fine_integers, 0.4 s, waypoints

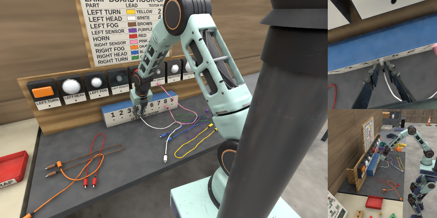R 632 147 59, 43 6 -90, 14 -99 0, 28. Base. Camera -158 268 558, 81 -28 -52, -33 -94 -1
63202,14739,5938,-30227,-2153,-6973,2771,0,0,0

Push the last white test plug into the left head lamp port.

58397,13662,9869,-29665,-4398,-6840,2773,2,0,0
